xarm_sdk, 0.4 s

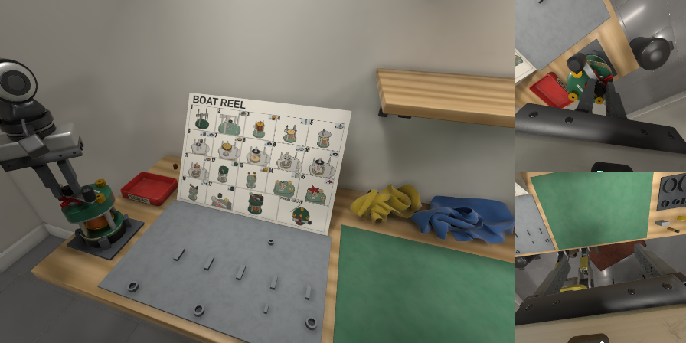R 370 -330 362, 0 0 -100, 0 -100 0, 110. L 411 471 167, 0 0 -100, -64 77 -1, 19. Base. Head 13 36. Camera 125 20 481, 79 18 -58, 23 -97 0
right.set_servo_cartesian([369.6, -330.3, 362.2, -180.0, 0.0, 0.0])
right.set_gripper_position(850)
left.set_servo_cartesian([411.1, 470.9, 166.5, -179.7, -0.1, -140.5])
left.set_gripper_position(146)
base.move(0.0, 0.0, 0.0)
head.move(13.1, 35.6)

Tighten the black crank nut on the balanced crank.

right.set_servo_cartesian([369.9, -330.1, 362.7, -180.0, 0.0, 0.0])
left.set_servo_cartesian([410.2, 472.4, 166.5, -179.9, 0.0, -157.7])
left.set_gripper_position(0)
base.move(-0.1, 0.0, 0.0)
